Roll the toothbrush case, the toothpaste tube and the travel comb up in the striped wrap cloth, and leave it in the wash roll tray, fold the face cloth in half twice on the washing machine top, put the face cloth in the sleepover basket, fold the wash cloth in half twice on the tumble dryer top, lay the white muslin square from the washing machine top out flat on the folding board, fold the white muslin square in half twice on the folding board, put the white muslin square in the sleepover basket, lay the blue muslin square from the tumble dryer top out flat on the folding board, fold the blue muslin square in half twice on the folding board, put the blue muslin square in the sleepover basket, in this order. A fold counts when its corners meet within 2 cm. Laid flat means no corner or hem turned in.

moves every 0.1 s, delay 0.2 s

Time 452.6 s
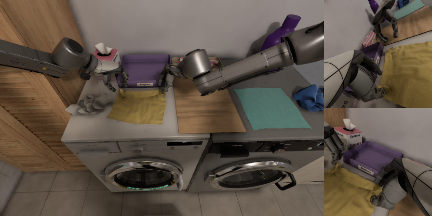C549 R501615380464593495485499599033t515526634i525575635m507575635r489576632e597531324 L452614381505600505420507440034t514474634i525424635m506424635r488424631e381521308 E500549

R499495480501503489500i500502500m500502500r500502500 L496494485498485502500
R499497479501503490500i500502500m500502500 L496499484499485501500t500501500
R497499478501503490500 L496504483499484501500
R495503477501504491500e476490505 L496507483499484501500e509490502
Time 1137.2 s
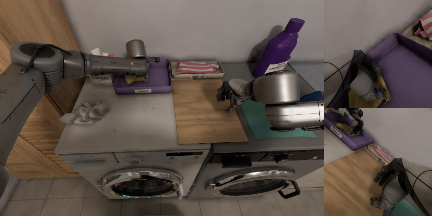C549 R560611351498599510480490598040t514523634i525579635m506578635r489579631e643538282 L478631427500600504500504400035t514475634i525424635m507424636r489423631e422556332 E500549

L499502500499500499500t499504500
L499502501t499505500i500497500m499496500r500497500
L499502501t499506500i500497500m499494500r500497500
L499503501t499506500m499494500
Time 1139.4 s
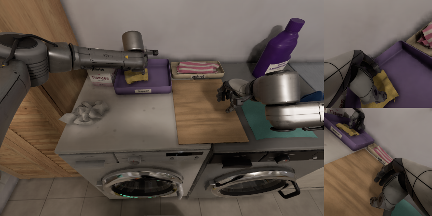C549 R560611351498599510481490598040t514523634i525579635m506578635r489579631e643538282 L476619424500600507500507400051t513483634i525416635m506416635r489415631e415550331 E500549

L480488483502507499500
L484490486502506499500
L491495492
hold
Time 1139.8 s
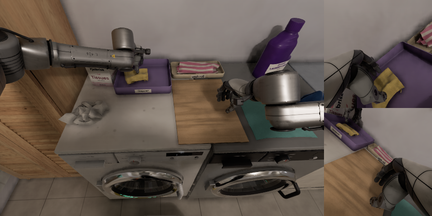C549 R560611351498600510480490598040t514523634i525579635m506578635r489579631e643538281 L470613418501599511493511401051t513483634i525416635m506416635r489415631e403545326 E500549

hold
hold
hold
L505505500498504500500t500499500m500501500r500501500
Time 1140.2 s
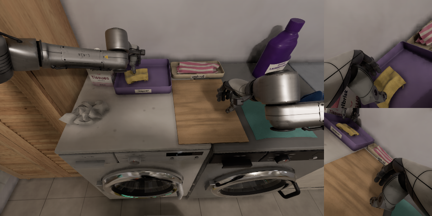C549 R560611351498600510481490598040t514523634i525579635m506578635r489579631e643538282 L468612416501599512490512401051t513483634i525416635m506416635r489415631e400544325 E500549

L511511501497509501500t500498500i500501500r500502500
L515514502496511501500t500496500i500502500
L515514502496511501500t501492499i499505500m500502500r500502500
L514513502497510500500t500499500i500501500m500500501
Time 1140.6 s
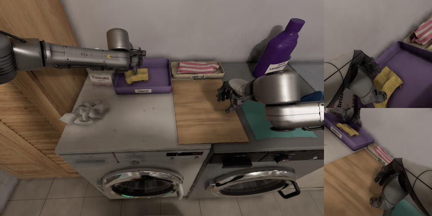C549 R561611351498599510481490598040t514523634i525579635m506578635r489579631e643538282 L470614417501600510484510402050t513482634i525416635m506416635r489416631e402545326 E500549

L513514501497510500500m500501500e518504508
L508516500498507500500i500499500e515505506
L505518499
L500520499500501500500
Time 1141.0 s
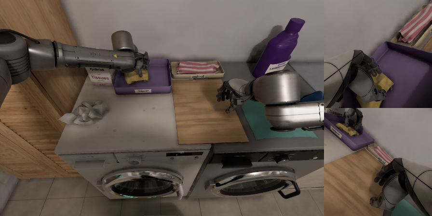C549 R560611351498600510481490598040t514523634i525579635m506578635r489579631e643538282 L476621417501600503469504405045t514479634i525418635m506417636r489417631e408546328 E500549

L499518499
L499512499
hold
hold
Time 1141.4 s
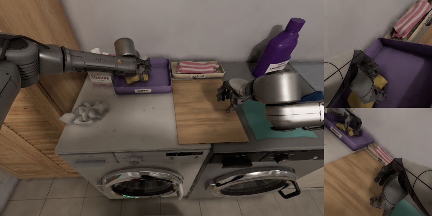C549 R560610351498599510481490598040t514523634i525579635m506578635r489579631e643538281 L478629418501600502466503406046t514480634i525418635m506418635r489418631e411550329 E500549

hold
hold
L499501498
L499502499
L499502499
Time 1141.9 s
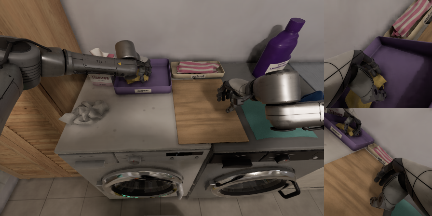C549 R560610351498599510481490598040t514523634i525579635m506578635r489579631e643538281 L478630418501600503466503406046t514480634i525418635m506418635r489418631e411552329 E500549

L499502499
L499502498
L499503498
Lm500500501
hold
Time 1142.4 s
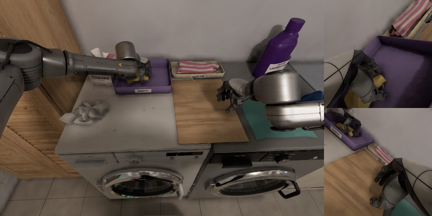C549 R560610351498599510480490598040t514523634i525579635m506578635r489579631e643538282 L478631418501600503466503406046t514480634i525418635m506418635r489418631e411552329 E500549

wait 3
L499502499499500500500
Lt500499500i500501500r500503500
L500502500t500494500i500503500m500502500r500506500
L500502500t501488498i500506499m500503499
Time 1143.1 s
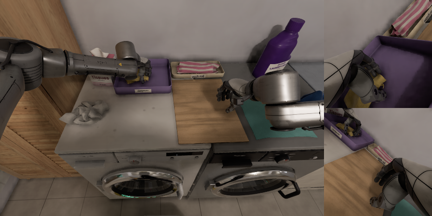C549 R560610351498599510480490598040t514523634i525579635m506578635r489579631e643538282 L478631418501600502466503406046t513480634i525418635m506419635r489418631e411552330 E500549

L500502501t501481496i499509498m500505499r500504500
L500502501t501485497i499508499m500505500r500503500
L500502500t500487497i499508499m500506500r500503500
L499502500t500491498i500507499m500506500r500504500
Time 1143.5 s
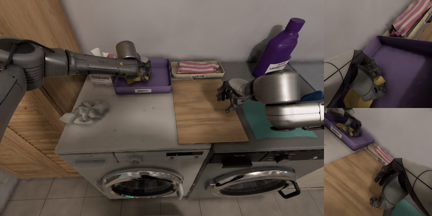C549 R560610351498599510481490598040t514523634i525579635m506578635r489579631e643538282 L478631419501600502466502406026t516466632i524426634m506422634r489424631e412552330 E500549

L499502500t499493498i500506499m500506499r500504500
L500502500t499495499i500505499m500506499r500504500
Lt499497500m500506500r500504500
L499502499t498500501i500501500r500504500
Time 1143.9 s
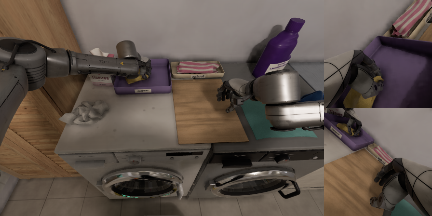C549 R560610351498599510481490598040t514523634i525579635m506578635r489579631e643538282 L479631420501600502466503406009t518456630i524435633m506427634r489429631e413553330 E500549

Lt498504502i500499501m500503501
Lt498506502i501498501r500503500
Lt498506502i501498501r500503500
Lt498505501i501498501
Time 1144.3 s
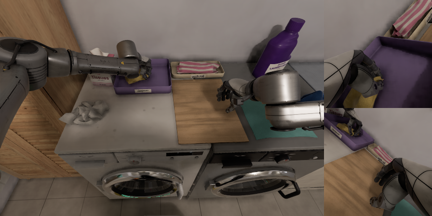C549 R560610351498599510481490598040t514523634i525579635m506578635r489579631e643538282 L479631420501600503465503406008t518457631i524435633m507430634r489433631e414553330 E500549

Lt499505501i500498501
Lt499504501i500498501m500501501
Lt499503501
Lt499503501
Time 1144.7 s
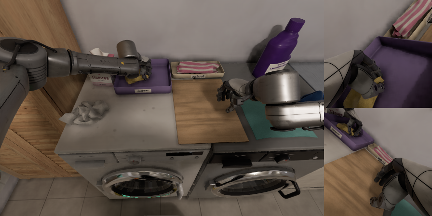C549 R560610351498599510481490598040t514523634i525579635m506578635r489579631e643538282 L479631420501600503465503406016t516464633i525433635m507430634r489435631e414553330 E500549

Li500499500
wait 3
L498494497498499501500
L497487495497498501500t500502500i500499500m500500501r500498500
L496481494499497500500t499506500i500495500m500496500r500492500
L495478494503496499500t499503501i500498501m500498500r500493500
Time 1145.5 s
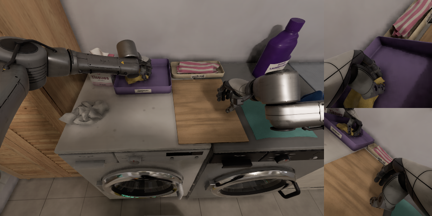C549 R560610351498600510481490598040t514523634i525579635m506578635r489579631e643538282 L479630420501600502466502406019t516466634i525431635m507430635r489436631e414552330 E500549

L492477495505497498500t499505500i500496500m500496499r500492500
L490479495506498498500t499506500i500494500m500494500r500492500
L488480495506499498500t499506500m500493500r500493500
L488482494506500498500i500496500e482496493
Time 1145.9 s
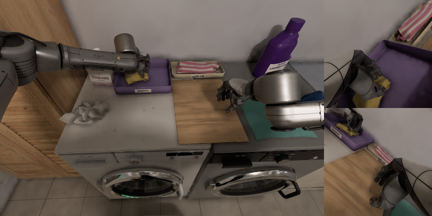C549 R560610351498599510480490598040t514523634i525579635m506578635r489579631e643538282 L477622418501600505470505405027t515471634i525428636m507428635r489428631e408548329 E500549

L492488496e490497496
Le499499500
hold
hold
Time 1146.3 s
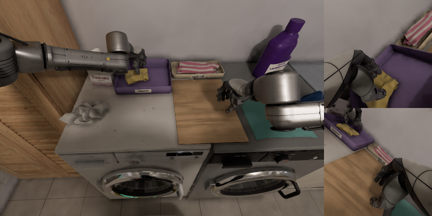C549 R561610351498599510480490598040t514523634i525579635m506578635r489579631e643538282 L473615417504599513471513405039t514477634i525422635m507421635r489421631e401546326 E500549

hold
L499499498501500499500
R493498504 L497493493501498499500
R482496515499501500500 L494482483501495499500
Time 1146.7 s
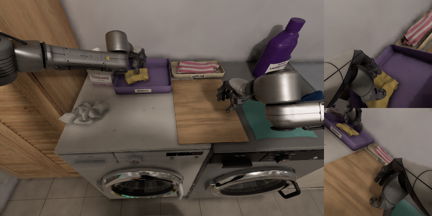C549 R560610351498599510480490598040t514523634i525579635m506578635r489579631e643538281 L473615417504599512471513405039t514477634i525422635m507421635r489421631e401546326 E500549

R474494523498502499500 L492476474500493500500
R471493526498502499500 L492480469499493500500
R471493526498502499500 L492488466497494500500e485488491
R472494526498503499500 L492497462495495501500e486488491
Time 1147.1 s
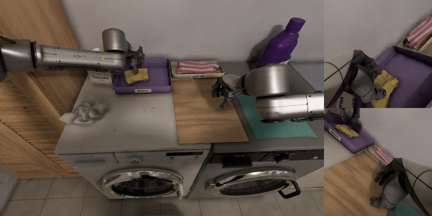C549 R554609357498600508482492598040t514523634i525579635m506578635r489579631e638539290 L471609411504599514477515404039t514477634i525422635m507421635r489421631e395543323 E500549

R473496526498503499500 L491502461494496501500e487491491
R473498526498503500500 L491504461493497501500e487494491
R473498526498503500500 L491503461493497501500e490493492
R473499526498503499500 L492503460493496501500
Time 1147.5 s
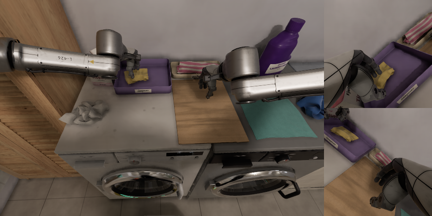C549 R543608368500600504485496599040t514523634i525579635m506578635r489579631e627539304 L468606396503599510485510402039t514477634i525422635m507421635r489421631e388539318 E500549

R478499520 L494503468494497501500
R489498509500501500500 L497501484
L500500495
L501499498
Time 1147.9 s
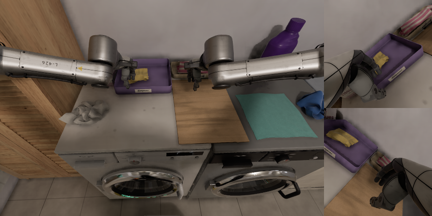C549 R532608379501600500489500599040t514523634i525579635m506578635r489579631e615539315 L465608381502600502490502401039t514477634i525422635m507421635r489421631e383537314 E500549

hold
hold
hold
R501500499 L501500499
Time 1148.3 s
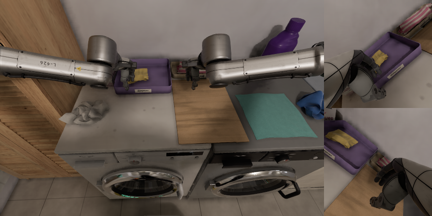C549 R532607380500600500489500599040t514523634i525579635m506578635r489579631e614539315 L464608380501600500490500401039t514477634i525422635m507421635r489421631e383536314 E500549

Re498497501
hold
hold
hold
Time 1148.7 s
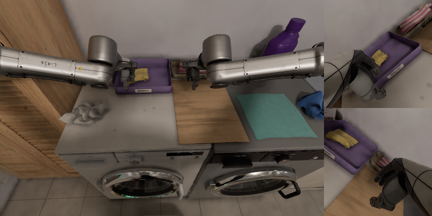C549 R532608380500600501489499599040t514523634i525579635m506578635r489579631e615539315 L465608380501600500490500401039t514477634i525422635m507421635r489421631e383536314 E500549

hold
B499496500
B497489500
B495480500
B493472500
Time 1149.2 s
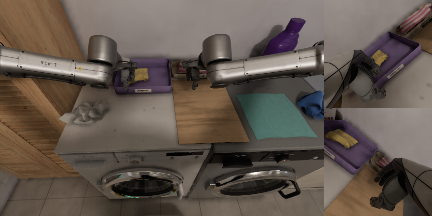C549 R532607380500600501489500599040t514523634i525579635m506578635r489579631e615538315 L465608380501600500490500401039t514477634i525422635m507421635r489421631e384536314 E500549

B491464500
B489457500
B487451500
B486445500
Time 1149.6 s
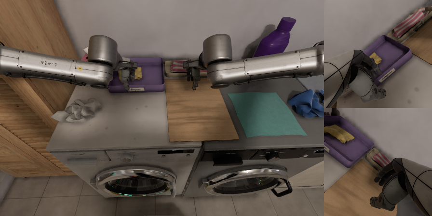C549 R533607379500600501489500599040t514523634i525579635m506578635r489579631e615538315 L465608380501600500490500401039t514477634i525422635m507421635r489421631e384536314 E500549

B485440500
B484436501
B482433500
B482430500
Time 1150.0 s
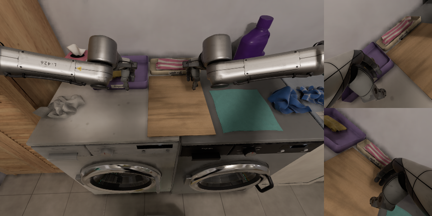C549 R532607380500600501489499599040t514523634i525579635m506578635r489579631e615538315 L465608380501600500490500401039t514477634i525422635m507421635r489421631e384536314 E500549

B482430500
B482430500
B482431500
B483433500
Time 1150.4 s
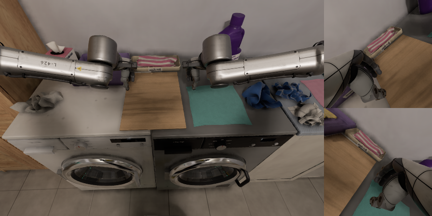C549 R532607380500600501489499599040t514523634i525579635m506578635r489579631e614538315 L465608380501600500490500401039t514477634i525422635m507421635r489421631e383536314 E500549

B484436500
B485440500
B486445500
B487451500
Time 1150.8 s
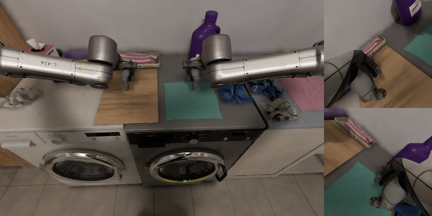C549 R532607380500600501489499599040t514523634i525579635m506578635r489579631e614538315 L464608380501600500490500401039t514477634i525422635m507421635r489421631e383536314 E500549

B489458501
B491464501
B493472500
B495480499
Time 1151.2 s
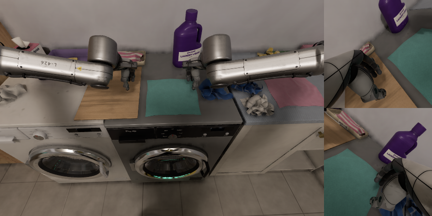C549 R532607380500600501489499599040t514523634i525579635m506578635r489579631e614538315 L464608380501600500490500401039t514477634i525422635m507421635r489421631e382536314 E500549

B497489500
hold
hold
hold
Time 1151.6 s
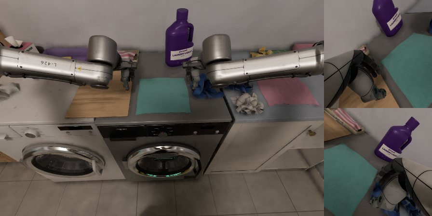C549 R532608380500600501489499599040t514523634i525579635m506578635r489579631e613538315 L464608380501600500490500401039t514477634i525422635m507421635r489421631e382536314 E500549

hold
hold
hold
hold
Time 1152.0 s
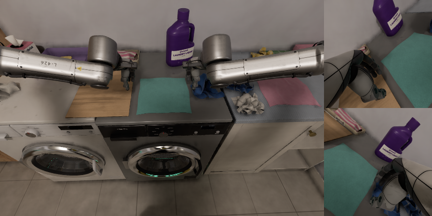C549 R532607380500600501489499599040t514523634i525579635m506578635r489579631e615538315 L465608380501600500490500401039t514477634i525422635m507421635r489421631e384536314 E500549

hold
R497507505500501500500 L506507504500498500500
R495516511500503500500 L513514509500496500500
R494521515500503500500 L517518512500495501500
